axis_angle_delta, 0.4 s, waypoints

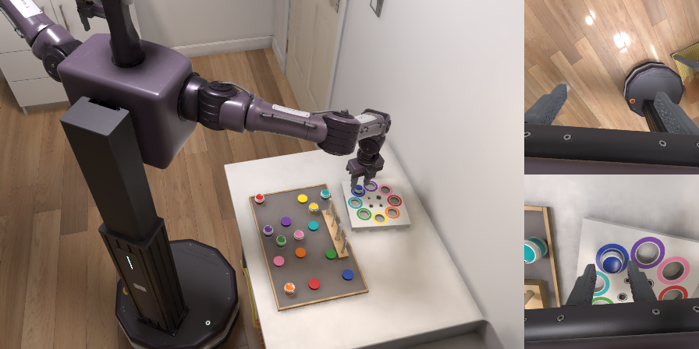R 357 -592 68, 0 0 -100, 69 -72 0, 39. L 437 421 342, 0 0 -100, 0 -100 0, 110. Base. Camera -688 -643 1302, 59 23 -77, 38 -92 2

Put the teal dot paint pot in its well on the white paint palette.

right position: -3.6 5.9 2.6; rotation: -0.03 0.08 -1.00 6.0; gripper: 4.6
left position: -0.1 0.0 0.0; rotation: -0.60 -0.80 0.03 0.1
base: 0.0 0.0 0.0
